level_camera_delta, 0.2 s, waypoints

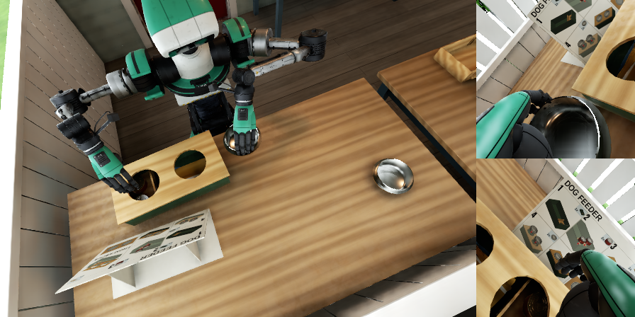R -453 715 296, 0 100 0, 58 0 -82, 91, tips 15 -6 124, 21 99 125, 4 100 126, -12 100 121, -27 96 106. L -60 754 447, 1 100 -1, 8 1 100, 96, tips 16 22 118, 22 -115 119, 4 -114 122, -12 -109 120, -28 -106 101. Base. Camera 1733, -9 90 43, 100 10 0

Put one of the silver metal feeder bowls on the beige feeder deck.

R500500500500500500501t500500500m500501500r500500500l499503498 L449499480500502500500t497474506i498519506m501514503r501508502l500500500 B500500500
